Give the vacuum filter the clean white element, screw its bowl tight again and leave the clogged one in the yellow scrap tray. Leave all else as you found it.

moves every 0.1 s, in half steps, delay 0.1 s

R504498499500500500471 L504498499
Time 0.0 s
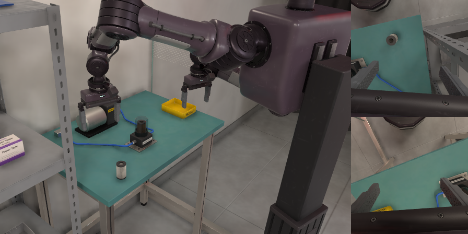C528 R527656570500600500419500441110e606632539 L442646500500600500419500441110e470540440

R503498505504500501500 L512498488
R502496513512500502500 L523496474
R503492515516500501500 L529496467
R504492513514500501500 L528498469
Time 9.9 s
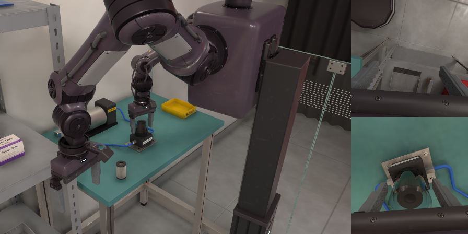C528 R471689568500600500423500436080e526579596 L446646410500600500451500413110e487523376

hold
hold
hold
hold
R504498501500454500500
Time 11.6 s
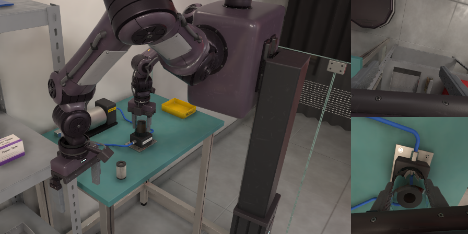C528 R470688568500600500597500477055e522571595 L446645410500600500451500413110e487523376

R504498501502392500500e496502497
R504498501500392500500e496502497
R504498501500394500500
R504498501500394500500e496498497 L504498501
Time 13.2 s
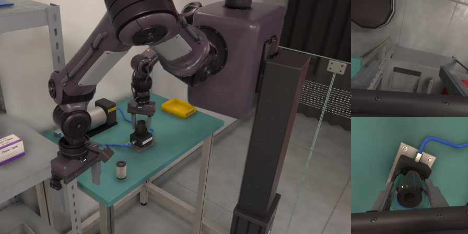C528 R470688568500600500400500507055e520569594 L446645410500600500451500413110e487523376

R504500503500480500500
hold
hold
R504498501500500500500
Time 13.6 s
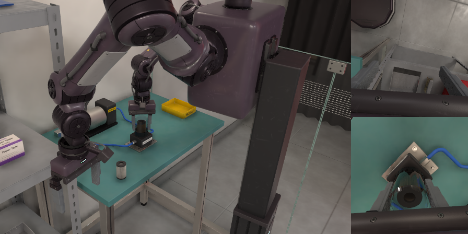C528 R470688568500600500402500479055e519567593 L446646410500600500451500413110e487523376

hold
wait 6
R504498501500500500514
R504498501500500500513
R504500503500508500500
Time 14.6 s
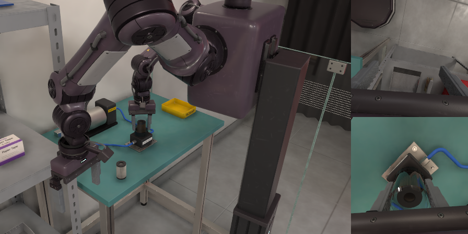C528 R470688568500600500402500479055e519567593 L446646410500600500451500413110e487523376

R502500500498548500500
R502498500500590500500
R502498500500606500500
R502500500500610502500
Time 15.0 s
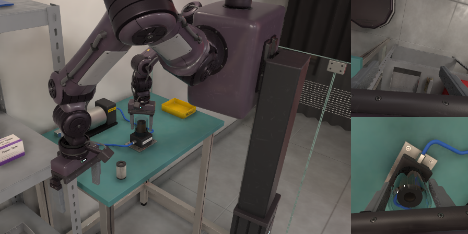C528 R471688568500600500401500515068e521570594 L446646410500600500451500413110e487523376

R504500501500612500500
R504498501500610500500
R502498502500610500500
R502500500500612500500
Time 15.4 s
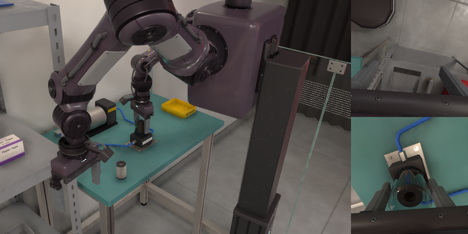C528 R471688568500600500446500584068e526577596 L446646410500600500451500413110e487523376

R504500501502612500500
R504500501502612500500e509522498
R502500500500612500500
R502498500500610500500
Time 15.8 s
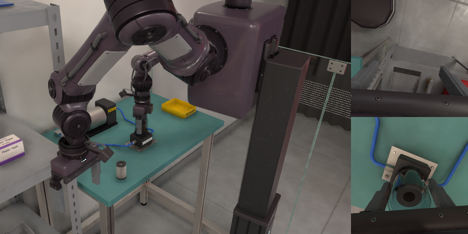C528 R471688568500600500529500596068e529583596 L446646410500600500451500413110e487523376

R502498500500610500500
R502500500500612502500
R504500501500612500500
R504498501500610500500
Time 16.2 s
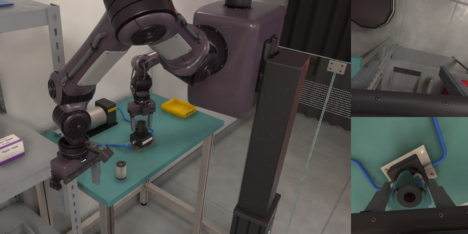C528 R470688568500600500592500540068e532589596 L446646410500600500451500413110e487523376

R502498500500610500500e503518494
R502500498500612500500
R502500498500612500500
R504500501500612500500
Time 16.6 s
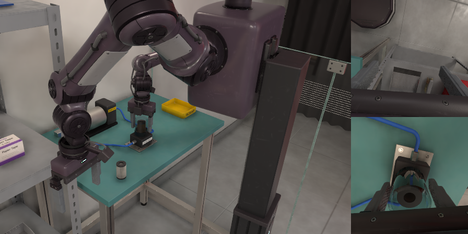C528 R470688568500600500590500457068e535593595 L446646410500600500451500413110e487523376

R504498501500610500500
R502498500500604500478
R502500500500564500500
R502500500500514500500
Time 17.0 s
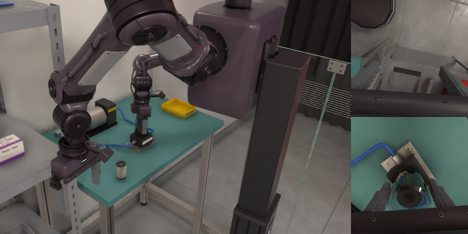C528 R471688568500600500529500404068e537599593 L446646410500600500451500413110e487523376

R502498500500456500500e489484504
R502498500500410500500
R502498500500390500500
R502498500500388500500
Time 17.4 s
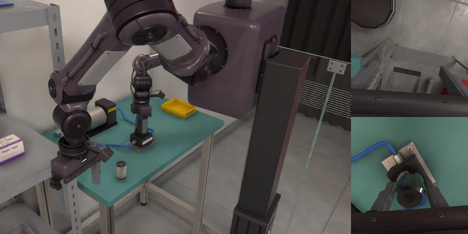C528 R470688568500600500552500415055e536596594 L446645410500600500451500413110e487523376

R502498500500388500500
R504498501500388500500
R504498499500388500500
R504498499500388500500e483474503
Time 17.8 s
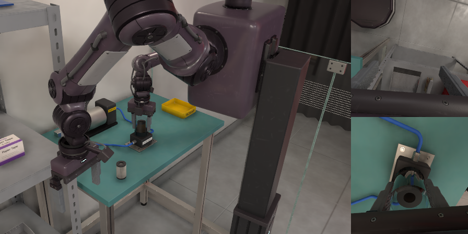C528 R470688568500600500599500484055e534592595 L446646410500600500451500413110e487523376

R504498499500390500500
R504498499500388500500
R504498499500388500500
R504498499500388500500
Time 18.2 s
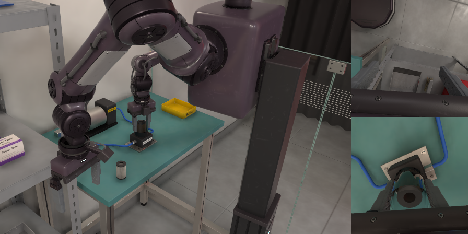C528 R470688568500600500576500565055e531587596 L446646410500600500451500413110e487523376

R504498499500390500500
R504498501500388500500e480470498
R504498501500388500500
R504498501500390500500
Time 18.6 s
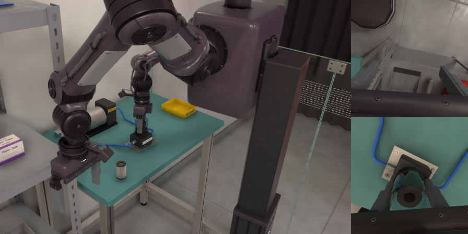C528 R470688568500600500500500600055e528581596 L446646410500600500451500413110e487523376

R504498501500388500500
R504498501500388500500
R504498501500388500500
R504498501500390500500
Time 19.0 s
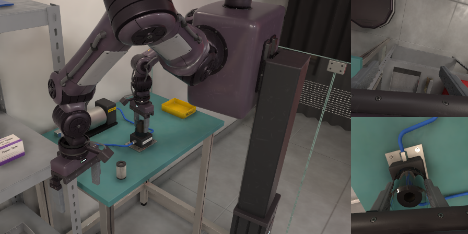C528 R470688568500600500424500565055e524575595 L446646410500600500451500413110e487523376

R504498501500390500500
R504498501500396500500e472466485
R504498503500436500500
R504498503500478500500
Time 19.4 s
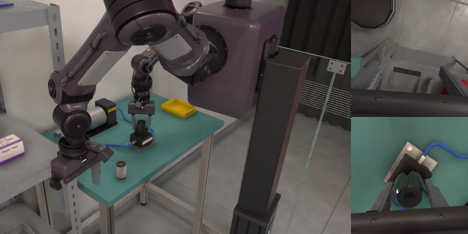C528 R470688568500600500401500488055e520568593 L446646410500600500451500413110e487523376

hold
hold
R504498503500500500514
R504498503500508500513
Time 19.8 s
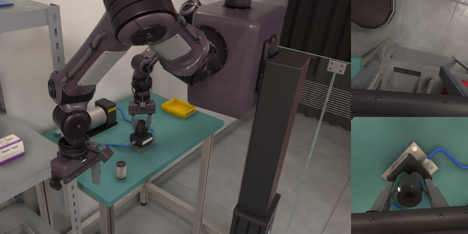C528 R470688568500600500402500478055e519567593 L446646410500600500451500413110e487523376

R504498501500548500500
R504498501500590500500
R502500502500608500500
R502500500500612500500
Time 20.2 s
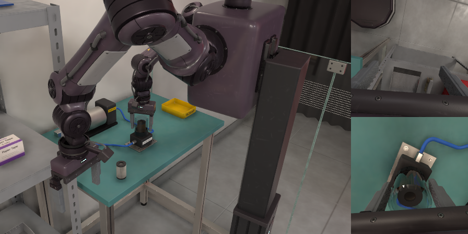C528 R471688568500600500403500524068e521570594 L446646410500600500451500413110e487523376

R502498500500612500500
R502498500500612500500
R504500501500612500500
R504500501500612500500
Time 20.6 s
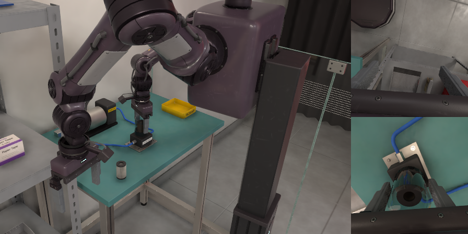C528 R470688568500600500456500590068e526577596 L446646410500600500451500413110e487523376

R502500500500610500500
R502500500502610500500
R502498498502612500500
R504498501500610500500e509520498
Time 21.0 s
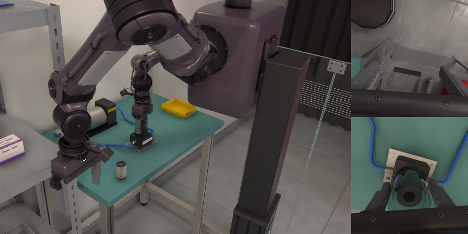C528 R470688568500600500539500592068e529583596 L446646410500600500451500413110e487523376

R504500501500610500500
R502500500500612500500
R504500501500612500500
R502498500500610500500
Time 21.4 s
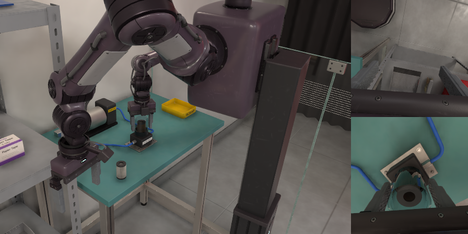C528 R470688568500600500595500530068e532589596 L446646410500600500451500413110e487523376

R502498500500612500500
R502500500500612500500e505518495
R504500501502610500500
R502498500502610500500
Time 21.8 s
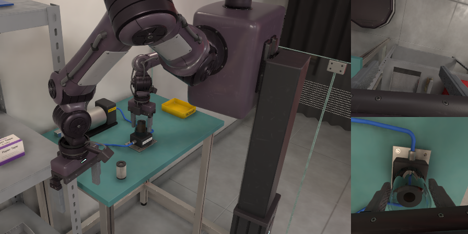C528 R470688568500600500585500448068e535593595 L446646410500600500451500413110e487523376

R502498498500612500500
R504500501500604500478
R504500501500564500500
R502500500500514502500
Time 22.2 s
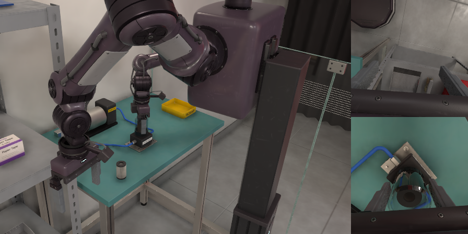C528 R471688568500600500523500403068e537598593 L446646410500600500451500413110e487523376

R502498500500456500500
R504498501500410500500
R504498501500390500500e486474508
R504498501500388500500
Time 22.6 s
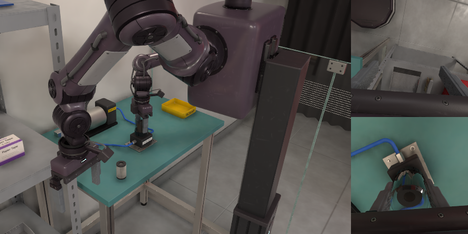C528 R470688568500600500561500421056e536597593 L446646410500600500451500413110e487523376

R504498501500388500500
R504498501500388500500
R504498501500388500500
R504498501500388500500
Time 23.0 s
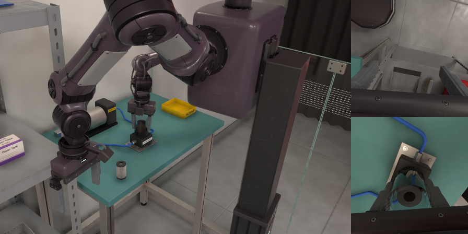C528 R470688568500600500600500495056e534592595 L446646410500600500451500413110e487523376

R504498501500388500500e481474503
R504498501500388500500
R504498501500390500500
R504498501500390500500
